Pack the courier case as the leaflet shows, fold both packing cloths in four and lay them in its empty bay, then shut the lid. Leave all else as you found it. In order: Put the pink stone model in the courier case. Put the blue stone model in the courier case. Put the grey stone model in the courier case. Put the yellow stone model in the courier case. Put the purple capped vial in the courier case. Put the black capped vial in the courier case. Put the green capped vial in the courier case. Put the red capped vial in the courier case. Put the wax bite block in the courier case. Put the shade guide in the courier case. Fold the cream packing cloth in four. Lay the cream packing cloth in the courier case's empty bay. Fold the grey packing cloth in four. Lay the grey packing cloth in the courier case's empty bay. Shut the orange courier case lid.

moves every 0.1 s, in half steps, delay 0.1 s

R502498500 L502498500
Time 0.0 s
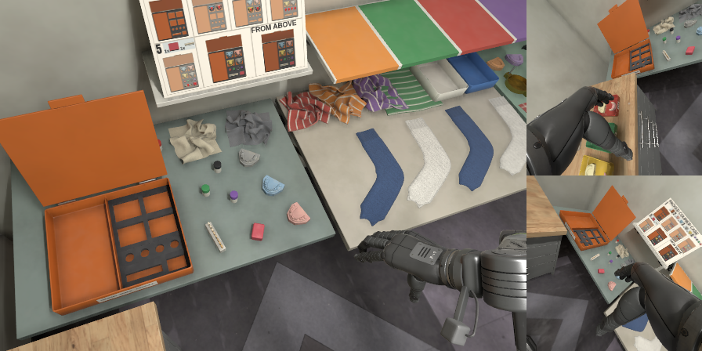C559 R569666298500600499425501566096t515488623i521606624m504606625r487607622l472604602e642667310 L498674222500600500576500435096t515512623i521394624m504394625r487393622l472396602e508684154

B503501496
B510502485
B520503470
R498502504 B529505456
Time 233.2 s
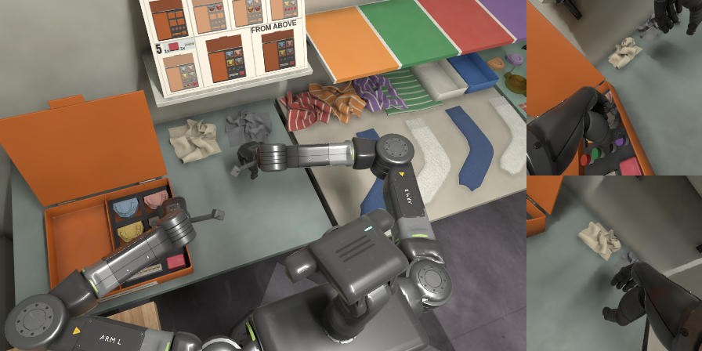C559 R504751405501600499453501588046t514516624i521577625m504578625r488578622l472580609e594695382 L461747357500600499535499406013t515473624i515433625m506457574r490460566l478461559e413686279

hold
R502490498502500502500
hold
hold
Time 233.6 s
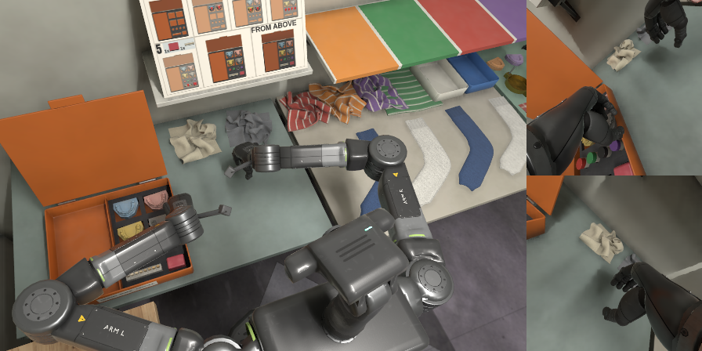C559 R502753406501600499453501588046t514516624i521577625m504578625r488578622l472580609e592696382 L464747359500600500535500407013t515473624i515433625m506457574r490460566l478461559e414685283

hold
R504496500
hold
hold
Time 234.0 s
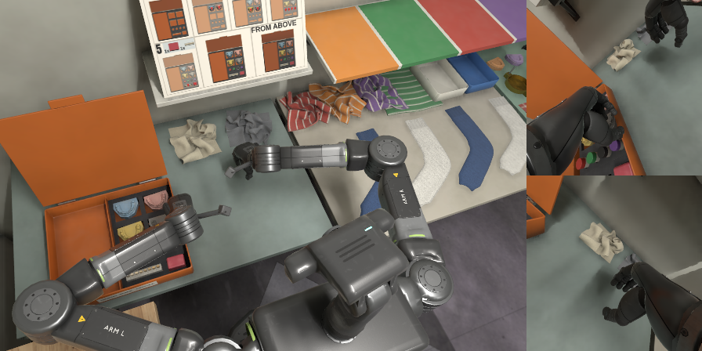C559 R502753406501600499453501588046t514516624i521577625m504578625r488578622l472580609e592696382 L464747359500600500535500406013t515473624i515433625m506457574r490460566l478461559e414685283

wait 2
Lt500501500i500498501m500499501
Lt500509502i500489503m499499512r500501505l501500502
Lt500523502i501476502m498490532r499498527l501502515
Lt500533500i504469499m497462548r497473551l499490538
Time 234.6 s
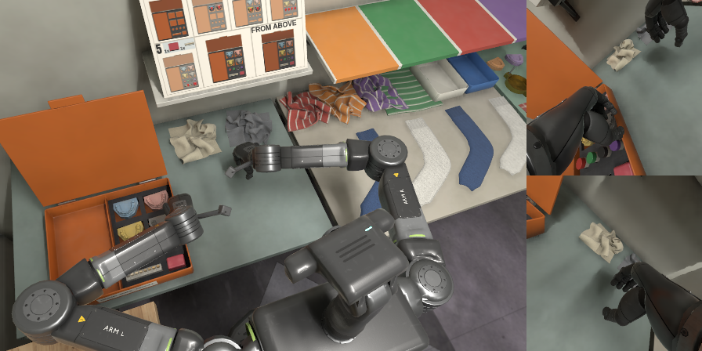C559 R502753406501600500453501588046t514516624i521577625m504578625r488578622l472580609e592696382 L464747359500600500535500406017t515475625i515429627m506457576r490460566l478461559e414685283

Lt500530497i504474496m498440538r496446551l493459547
Lt500519496i505484496m499447519r497436529l492438530
Lm501471503r500456506l494448508
Lm501490499l498473494
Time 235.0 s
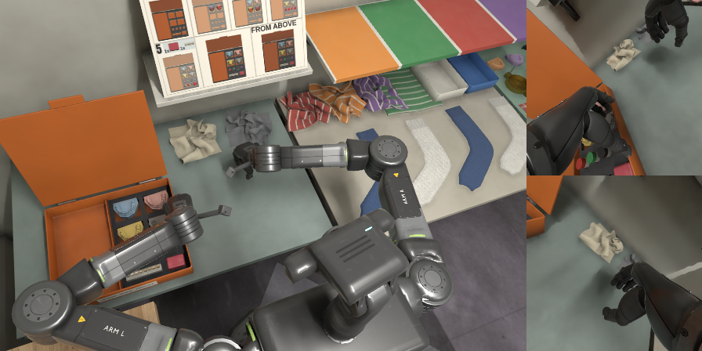C559 R502753406501600500453501588046t514516624i521577625m504578625r488578622l472580609e592696382 L464747359500600500535500406092t515509624i519399626m503404626r487414624l473427610e414685283

Lr501493498l500488494
Lm500498500
Lr500498500 B502500500
B512500500
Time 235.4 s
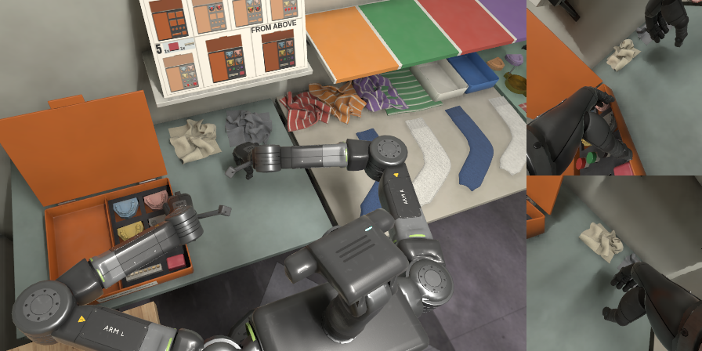C559 R502753406501600500453501588046t514516624i521577625m504578625r488578622l472580609e592696382 L464747359500600500535500406096t515512623i521399626m504394625r488394621l472399604e414685283

B526500500
B538500500
B543500500
B540500501
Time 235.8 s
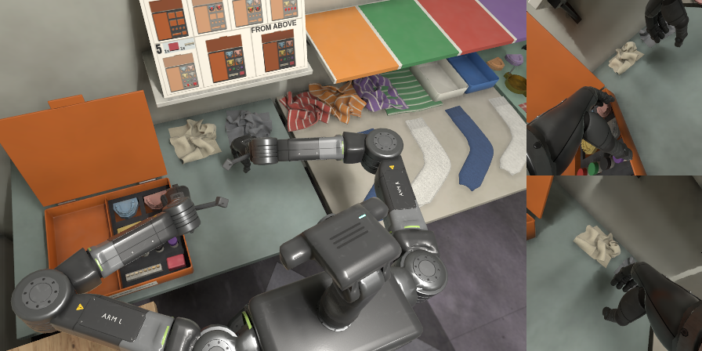C559 R499752415500600500453500588046t514516624i521577625m504578625r488578622l472580609e589696392 L460747368500600500535500406096t515512623i521398626m504394625r488393622l472397603e411685292

B531500501
B515500500
hold
hold
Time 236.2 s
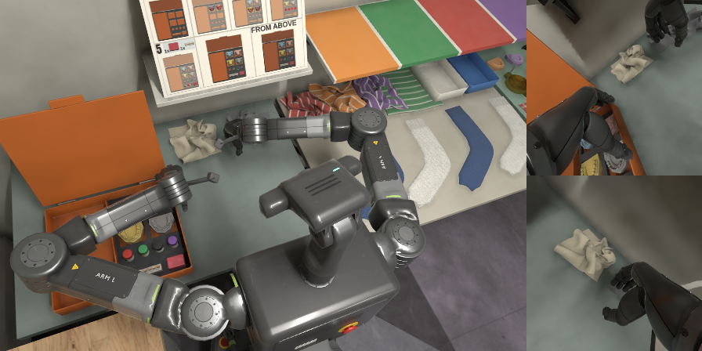C559 R493754429501600499453501588046t514516624i521577625m504578625r488578622l472580609e584696404 L455748382500600499535499407096t515512623i521398626m504394625r488393622l472397603e406685304

hold
hold
hold
hold
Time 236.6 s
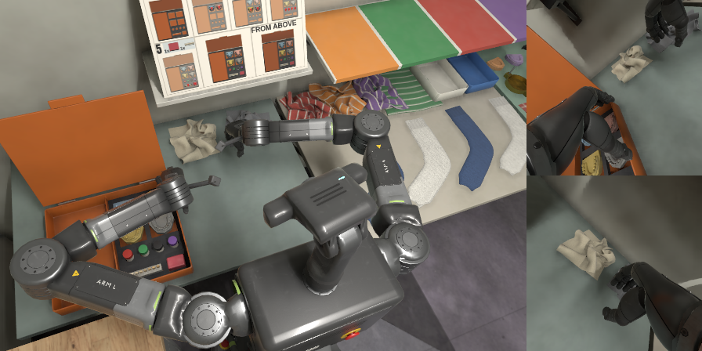C559 R494752427501600500453500588046t514516624i521577625m504578625r488578622l472580609e584696404 L456747380500600500536500407096t515512623i521398625m504394625r488393622l472397603e406685304

hold
R504494496
hold
hold
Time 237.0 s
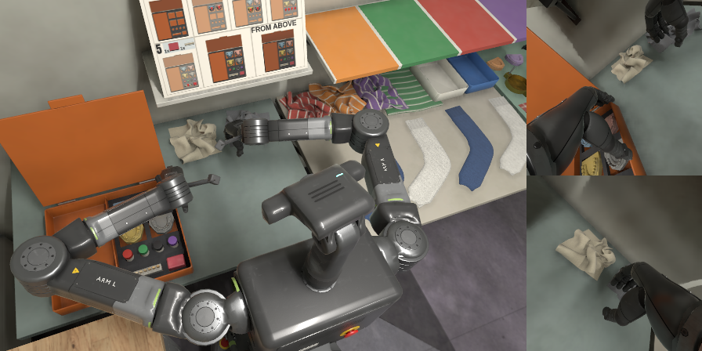C559 R494753427501600500453501588046t514516624i521577625m504578625r488578622l472580609e584696404 L456747381500600500535500407096t515512623i521398625m504394625r488393622l472397603e406685304

hold
hold
hold
hold
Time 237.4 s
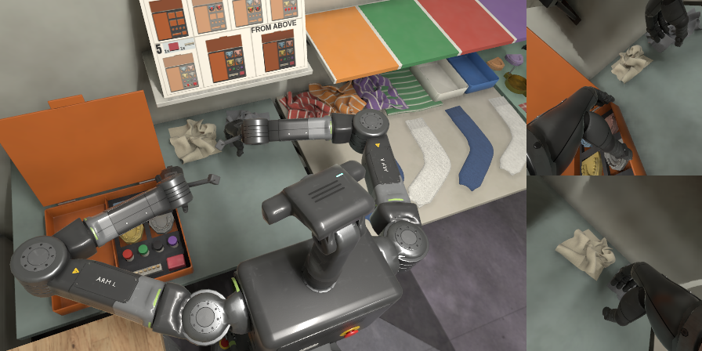C559 R494753428501600500453501588046t514516624i521577625m504578625r488578622l472580609e584696404 L456747381500600500535500407096t515512623i521398625m504394625r488393622l472397603e406685304

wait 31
R500498502t501501500r500499500l500499500
R485504513500498500500t501505500i500496500m500496500r500495500l500495500
R468510526500496500500
R460514533500494500500t500505500i500496500m500496500r500495500l500495500
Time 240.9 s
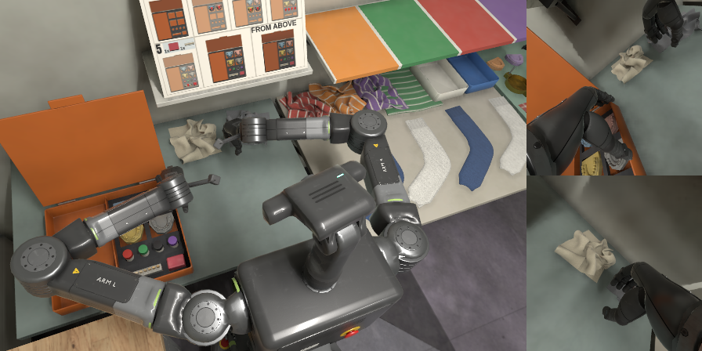C559 R491754430501600499452501588042t515519624i521575625m504576625r488576622l472577609e583696404 L456747381500600500535500407096t515512623i521398625m504394625r488393622l472397603e406685304

R457516537t499500500i500499500m500499500r500497500
R457516537500496502500t500510498i500495499m500498500
R460516533502494502500t500501500i500499500
R468520528t501510498i500495499m500498499
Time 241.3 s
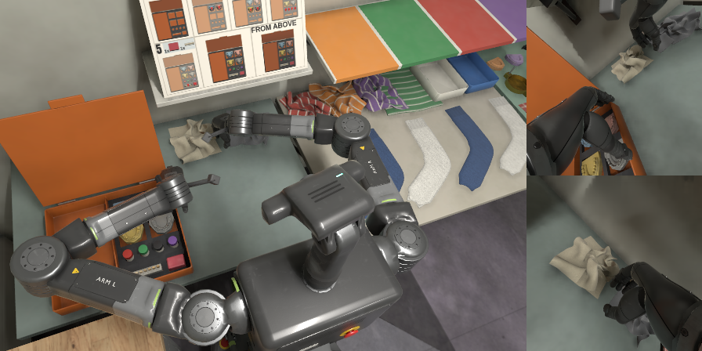C559 R482757438501600499449502586032t515525624i521571625m504573625r488572622l472574609e573699402 L455747381500600500536500407096t515512623i521398625m504394625r488393622l472397603e406685304

R476526522502496502500t502523493i500488497m500493498
R489528513t500502500i500499500m500499500
R498526504t499491502i500504501m500500501
R500528498m500503502
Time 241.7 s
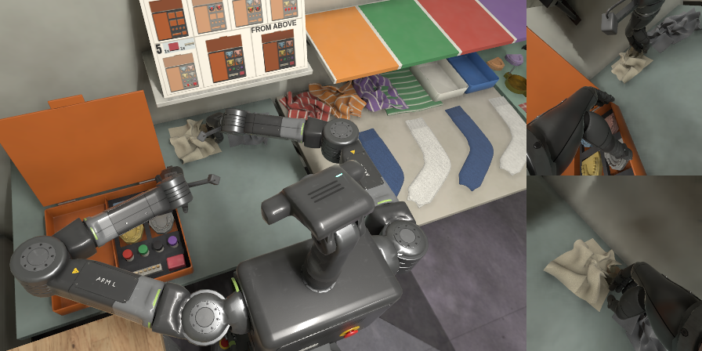C559 R477763442500600499447501584015t516537621i521565624m504569624r488572622l472574609e566702400 L455747381500600500536500407096t515512623i521397625m504394625r488393622l472397603e406685304

R502526498
R502520498i500501501
R502516498
R502512498
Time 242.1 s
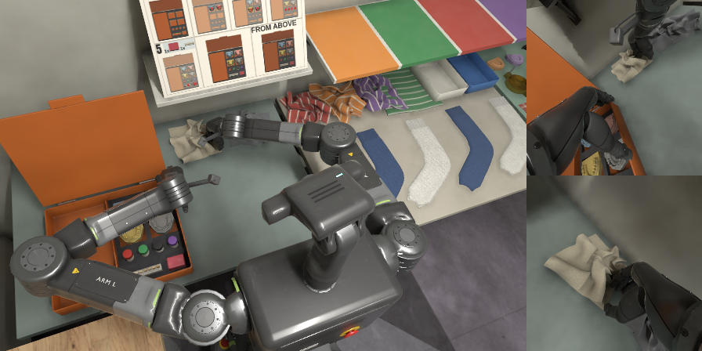C559 R477769442500600500446500584033t515523624i521571625m504571625r488572622l472574609e565705399 L456747381500600500535500406096t515512623i521397625m504394625r488393622l472397603e406685304

R502508500
R502504500500500500500
hold
hold
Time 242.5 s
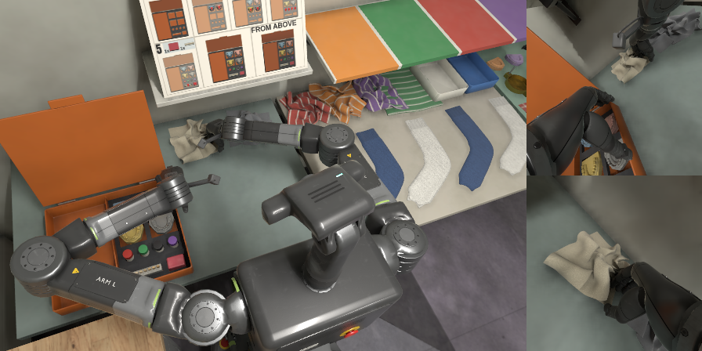C559 R477771442500600500447501585033t515523624i521571626m504571625r488572622l472574609e565707399 L456747381500600500536500407096t515512623i521397625m504394625r488393622l472397603e406685304

hold
hold
hold
R502496498
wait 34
R500500498
R500502498
hold
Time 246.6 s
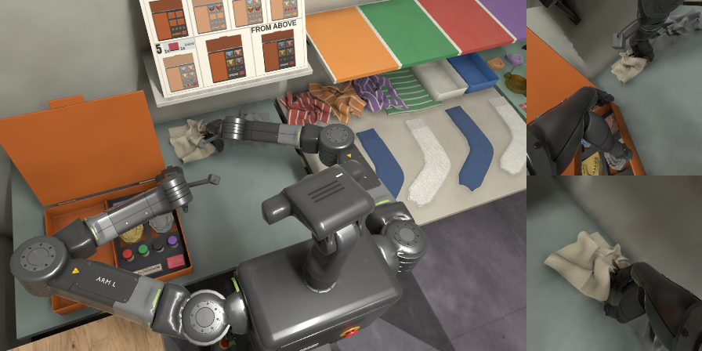C559 R477771442500600500447500585033t515523624i521571626m504571625r488572622l472574609e565707399 L456747381500600500536500407096t515512623i521396625m504394625r488393622l472397603e406685304

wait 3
R502500498
R502502498
Ri500500499
hold
hold
Ri500501500
hold
Rt500503500i500498501m500496500r500496500l500496500
Rt500504500i500497501m500495500r500495500l500495500
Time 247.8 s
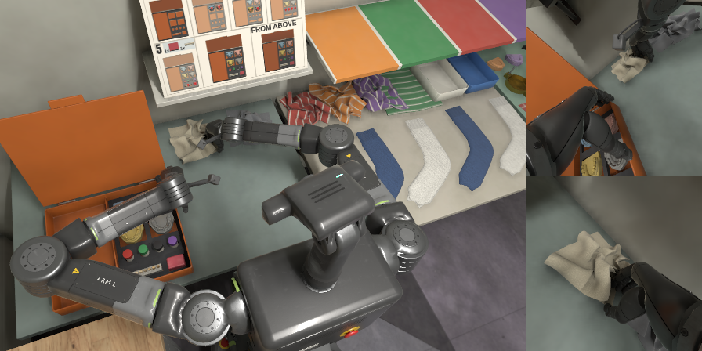C559 R477771442500600500447500585032t515523624i521571625m504571625r488572622l472573609e564707399 L456747381500600500536500407096t515512623i521396625m504394625r488393622l472397603e406685304

R502500498t500504500r500495500l500495500
Rt500504500i500495500m500495500r500495500l500495500
Rt500504500i500494500m500495500r500495500l500495500
Ri500494500m500495500r500495500l500495500
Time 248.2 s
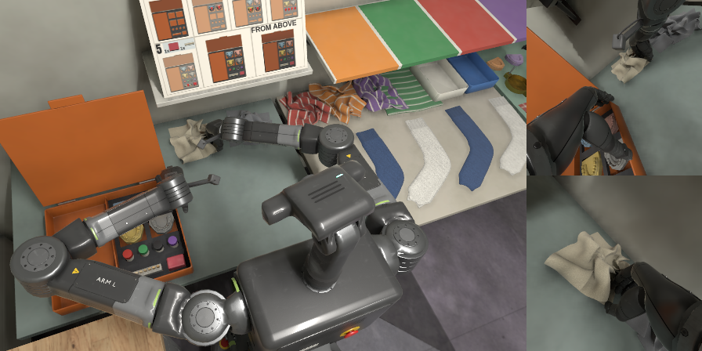C559 R477771442500600500447500585023t515528624i521567626m504565625r488565622l472567609e564707399 L456747381500600500536500407096t515512623i521396625m504394625r488393622l472397603e406685304

Rt500504500i500494500m500495500r500495500l500495500
Ri500494500m500495500r500495500l500495500
Rt500504500i500494500m500495500r500494500l500495500
Rt500504500i500493499m500495500r500494500l500495500
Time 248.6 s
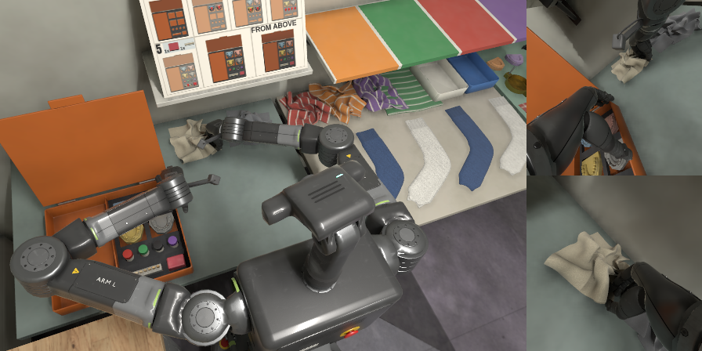C559 R477771442500600500447500585013t515532624i521560626m504558625r488559622l472561609e564707399 L456747381500600500536500407096t515512623i521396625m504394625r488393622l472397603e406685304

Rt500505500i500493499m500495500r500494500l501495500
Rt500505500i500493500m500495500r500494500l501495500
Rt500505500i500495500m500495500r500494500l500495500
Rt501505500i500494499m500495500r500494500l500495500
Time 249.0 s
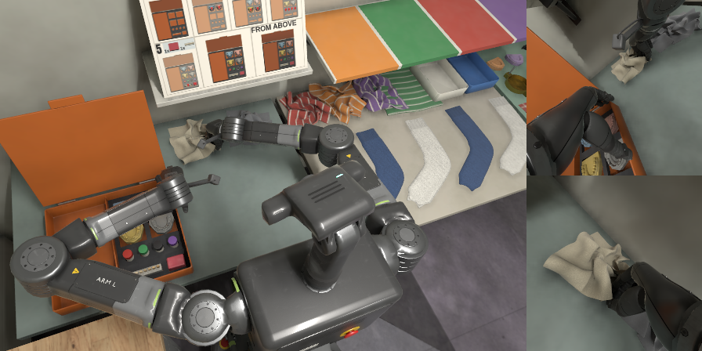C559 R477771442500600500447500585002t514536624i521554626m504552625r488552622l473555609e564707399 L456747381500600500535500407096t515512623i521396625m504394625r488393622l472397603e406685304

Rt501505500i500494498m500495500l500495500
Rt501506500
Rt500507500
Rt501505498i499497499m500499499
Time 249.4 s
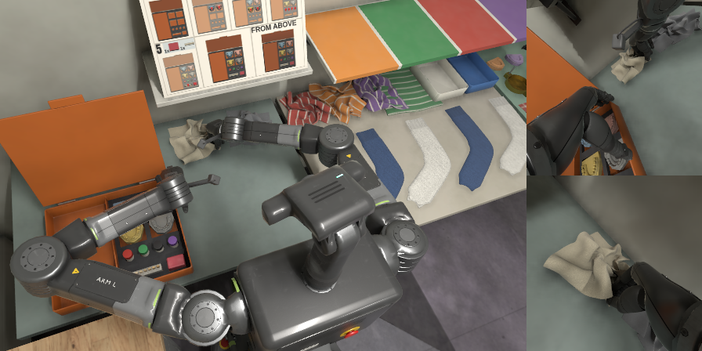C559 R477771442500600500447500585000t515539625i522551626m504548626r488547622l472549609e564707399 L456747381500600500535500407096t515512623i521396625m504394625r488393622l472397603e406685304

Rt501510497i499494498m500497499
Rt502514495i499491497m500496498
hold
hold
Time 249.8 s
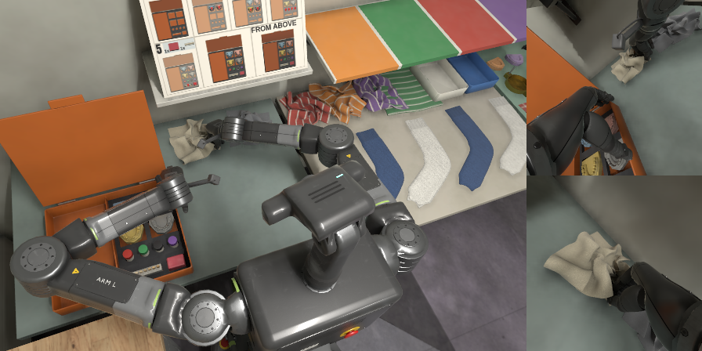C559 R477771442500600500447500585000t514541625i521551626m504547626r488547622l472549609e564707399 L456747381500600500536500407096t515512623i521396625m504394625r488393622l472397603e406685304

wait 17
R502494498t502514495i499491497m501496498
R504488498t504522490i498486494m501494497
R506482500t504527487i498485493m501492496
R508476501t504526487m501492495
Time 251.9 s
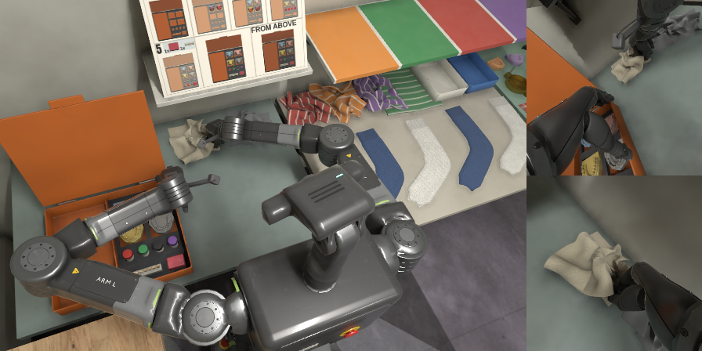C559 R477770441500600500447501585000t514545624i522548625m504547626r488547622l472549609e565706399 L455747381500600500536500407096t515512623i521396625m504394625r488393622l472397603e406685304

R510470499
R514466497
R520466495i499485493
R524470496t503495502i501502501m502502500r500504500l500502500
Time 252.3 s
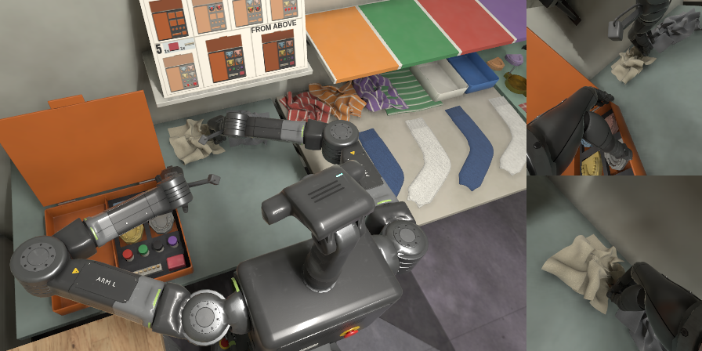C559 R479765441500600500447500585000t512547623i520548625m502548626r488547622l472549609e567703400 L456747381500600500535500407096t515512623i521396625m504394625r488393622l472397603e406685304

R534480496500496500500l500504500
R542488497500494500500
R548492497500492500500t503504498i499496498m500499498
R548494495498492500500t503508497i499494497m500497498
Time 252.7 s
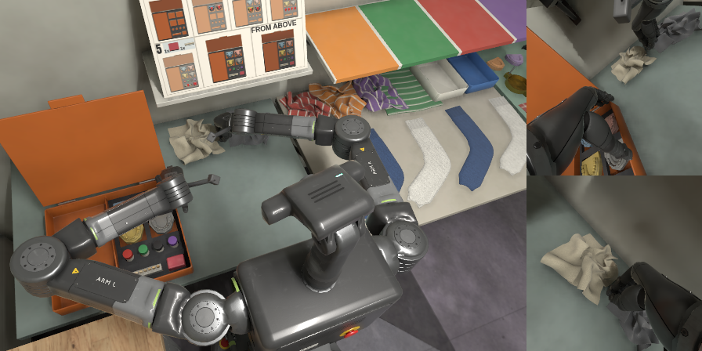C559 R485761441500600500445500583000t513546624i522551626m504550626r488550622l472552609e575701402 L456747381500600500535500407096t515512623i521396625m504394625r488393622l472397603e406685304

R548494495498494500500t503512495i499491496m500496497
R548494497500494500500t505520490i498486494m501494496
R548496497500494500500t505520490m501493496
R544496497500494500500
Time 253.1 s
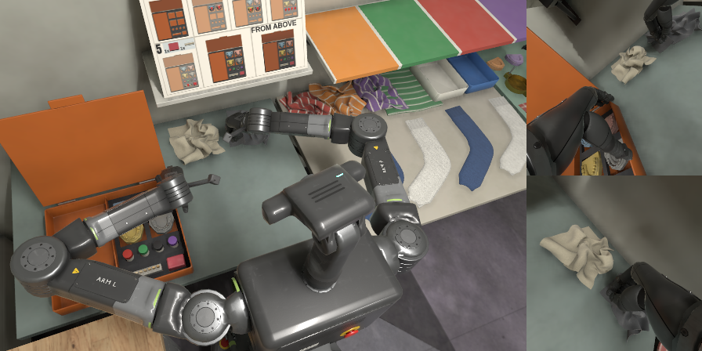C559 R495760440500600500441500580000t513548622i522551625m503550625r488551622l472553609e586700404 L456747381500600500535500407096t515512623i521396625m504394625r488393622l472397603e406685304

R530496498t505519491
Rt505518492
Rt505517492i500487494m501493496
R500498498t505515493i500488495m501494497
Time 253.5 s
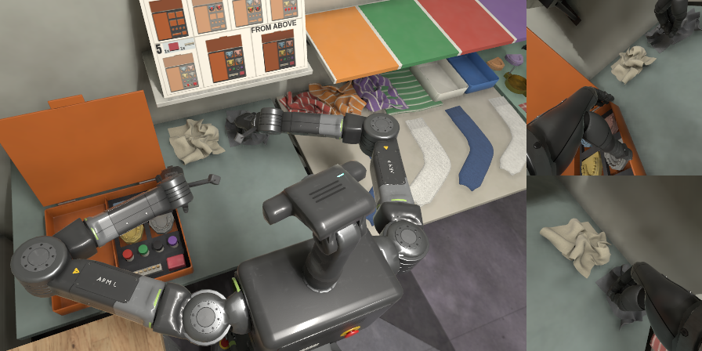C559 R501759440500600500438500579000t512549622i520551625m503551625r488551622l472553609e593699404 L456747381500600500536500407096t515512623i521396625m504394625r488393622l472397603e406685304

Rt505514494i500489495
Rt505515493i499489495
R502496498
Rt505516492m501493496
Ri498489495
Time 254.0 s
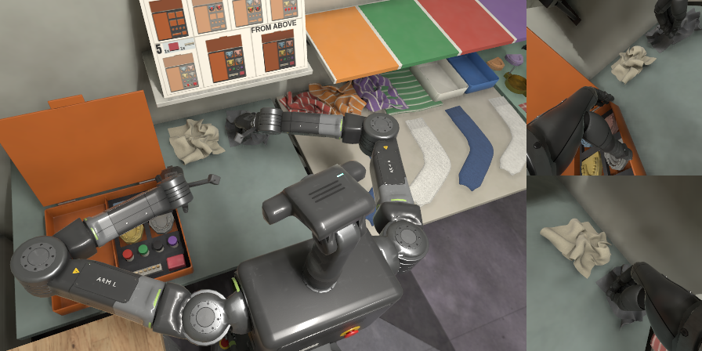C559 R501759440500600500438500579000t513549622i522550625m503551625r488551622l472553609e593699404 L456747381500600500536500407096t515512623i521396625m504394625r488393622l472397603e406685304

Rt504517492i497488495
Ri497488495
hold
Rt505515493i499488495m501493497
Rt505514494i499489495
Rt505513494
Rt505512495i500490496m501494497
hold
Rt505513494
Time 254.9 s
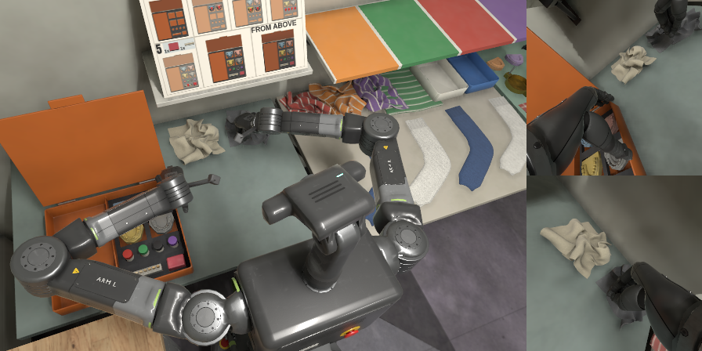C559 R501759440500600500439500579000t512550622i521550625m503551626r488551622l472553609e593699404 L456747381500600500535500407096t515512623i521396625m504394625r488393622l472397603e406685304

Rt504511495
Ri498491496
hold
hold
Rt505513494i499490496
Rm501494497
hold
Rt504511495i498491496
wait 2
Rt505513495i499491496
Rt505513494i499490496
hold
Rt504510495i498492496
Rt504509496i498492497
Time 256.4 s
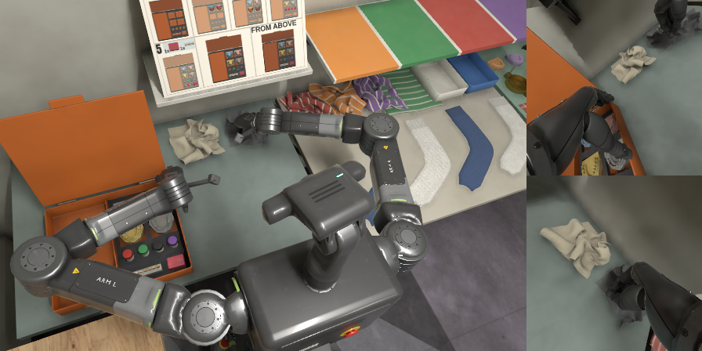C559 R501759440500600500439500579000t512550622i521549625m503551626r488551622l472553609e593699404 L456747381500600500536500407096t515512623i521396625m504394625r488393622l472397603e406685304

Rt504511495i498492496
Rt505514494i499490496m502493497
Rt504511495i499491496m501494497
Rt505514494i499491496m501493497
Rt504512494
Rt504512495m501494497
Rt504511495i498492497
R496496500500498500500t504510496i498493497m501495497r500501500l500501500
R480494499500494500500t503499499i499501499m500503498r499508500l499507501
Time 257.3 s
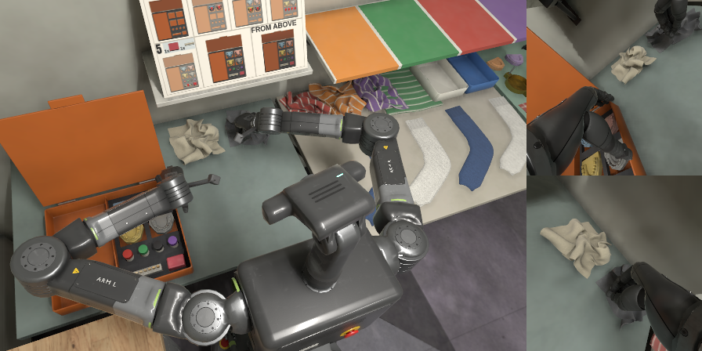C559 R501759440500600500439500579000t513550622i522549625m503551626r488551622l472553609e593699404 L456747381500600500535500407096t515512623i521396625m504394625r488393622l472397603e406685304

R466494498500492500500t502481503i500515501m499514500r500517500l499516501
R458494499500490500500t503472503i500523501m500517501r500520500l500516500
R456494499500490500500t503472503i500517501m501513500
R456494499500490500500i499512500m501510500r500508500l501508499
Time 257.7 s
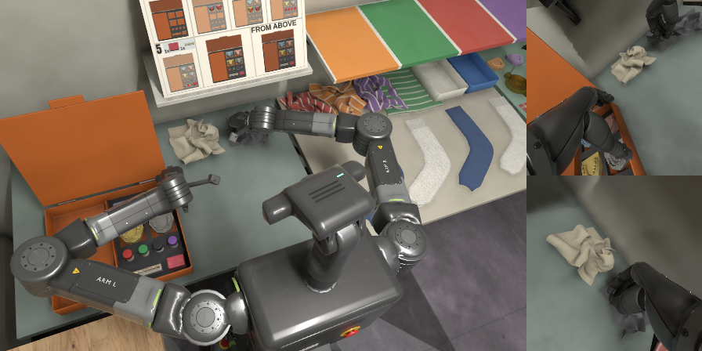C559 R495759440501600499434501575009t514537624i522560626m503562626r487565622l471566610e587699404 L456747381500600500536500407096t515512623i521396625m504394625r488393622l472397603e406685304

R460496499500492500500l501506499
R464498502502494502500
R468500502502496502500l500502500
R468504504
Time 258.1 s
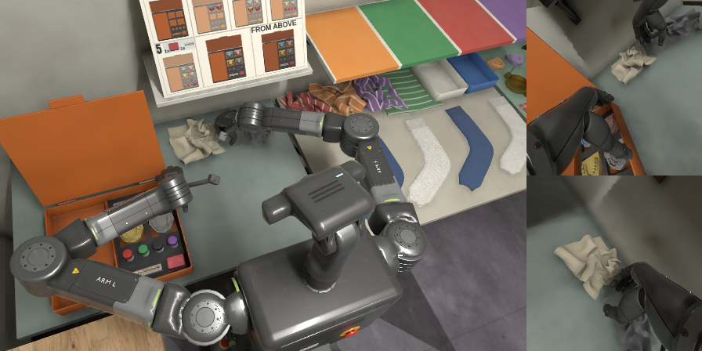C559 R485758440501600499430501571036t515522624i521572626m504572626r487573622l473575609e578699403 L456747381500600500536500407096t515512623i521396625m504394625r488393622l472397603e406685304

R470510504
R478516503500500500500
R486520501
R494524500
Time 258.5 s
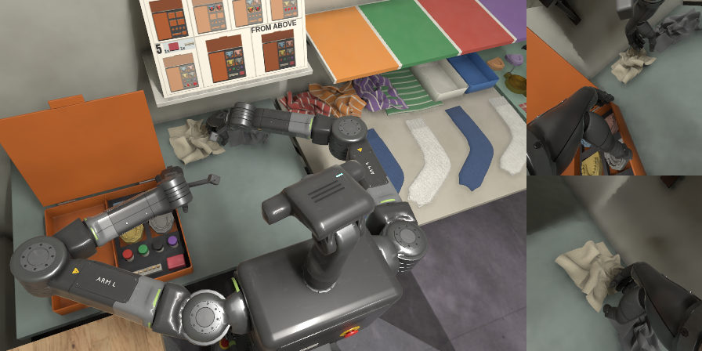C559 R479761441501600499429501571036t515521624i521572626m503572626r487573622l472575609e571701401 L455747381500600500536500407096t515512623i521396625m504394625r488393622l472397603e406685304

R500528498
R502528498
R502524498
R502518498
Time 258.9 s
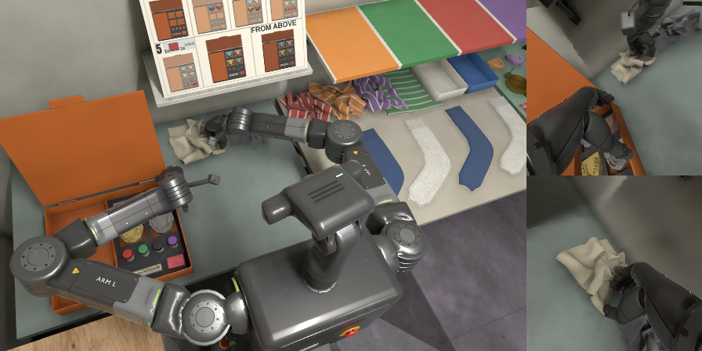C559 R478767441501600499429501571036t515521624i521572626m503572626r487573622l472575609e569705400 L456747381500600500536500407096t515512623i521396625m504394625r488393622l472397603e406685304

R504514498
R504510498
R504508498
hold
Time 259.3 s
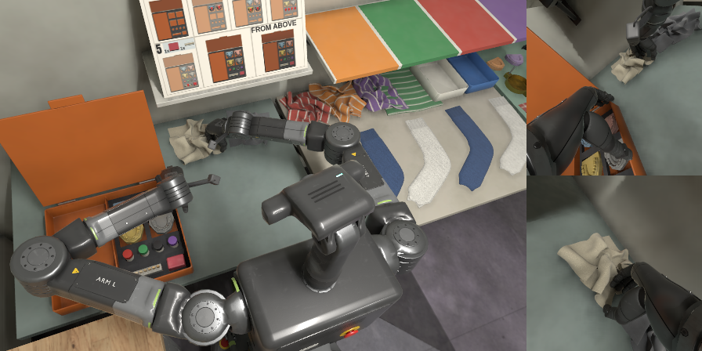C559 R478771441501600500429501571036t515521624i521572626m504572626r487573622l472575609e569707400 L456747381500600500535500407096t515512623i521396625m504394625r488393622l472397603e406685304

Rm501501500
Ri500501500
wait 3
Rm500502500
Ri500501499
hold
hold
Ri500501500
Rm499501501
Ri500500501
hold
Rt500502501i500499501m500498501r500496500l500497500
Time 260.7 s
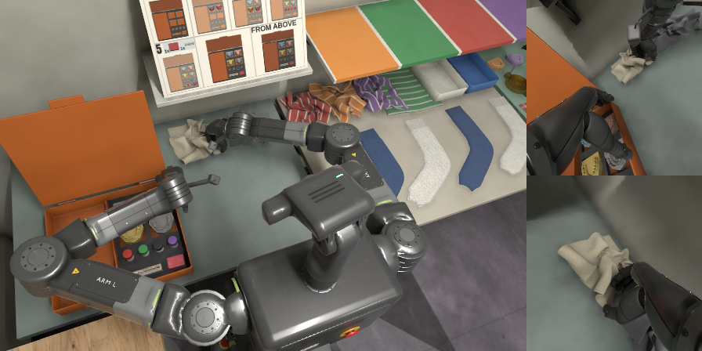C559 R478771441500600500429500571037t515521624i521573625m504573625r487573622l472575609e569707400 L456747381500600500535500407096t515512623i521396625m504394625r488393622l472397603e406685304

Rt500504500i500496500m500496500r500494500l500495500
Ri500495500m500495500r500494500
Rt499505500i500495500m500495500r500494499l500495500
R502500498i500495500m500495500r500494500l500495500
